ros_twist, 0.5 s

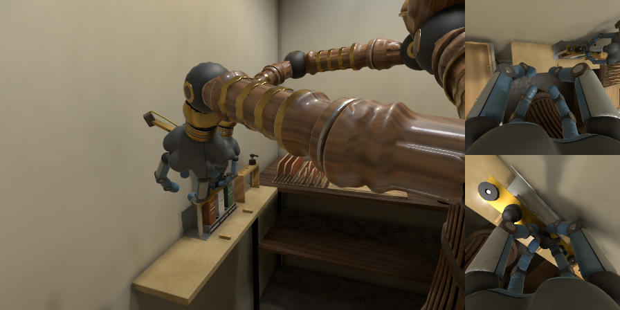R 711 4 157, 23 0 -97, 1 -100 0, 27, tips 0 -24 178, 25 -1 179, 2 23 178, -22 1 176. L 582 376 297, 46 -41 -79, 59 -52 61, 43, tips 0 31 179, 31 0 179, 0 -31 179, -31 0 179. Base. Camera 201 961 552, 40 -88 -27, -91 -41 -4

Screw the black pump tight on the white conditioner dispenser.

right_twist: {linear: {x: -0.001, y: 0.000, z: 0.001}, angular: {x: 0.00, y: 0.00, z: 0.00}}
right_gripper: {position: 0.037}
right_thumb: {thumb_x: 0.000, thumb_y: -0.011, thumb_z: 0.002}
right_index: {index_x: 0.010, index_y: 0.001, index_z: -0.001}
right_middle: {middle_x: 0.000, middle_y: 0.010, middle_z: -0.001}
right_ring: {ring_x: -0.010, ring_y: -0.002, ring_z: 0.000}
left_twist: {linear: {x: 0.000, y: 0.000, z: 0.000}, angular: {x: 0.00, y: 0.00, z: 0.00}}
left_gripper: {position: 0.043}
left_thumb: {thumb_x: 0.000, thumb_y: 0.000, thumb_z: 0.000}
left_index: {index_x: 0.000, index_y: 0.000, index_z: 0.000}
left_middle: {middle_x: 0.000, middle_y: 0.000, middle_z: 0.000}
left_ring: {ring_x: 0.000, ring_y: 0.000, ring_z: 0.000}
cmd_vel: {linear: {x: 0.000, y: 0.000}, angular: {z: 0.000}}
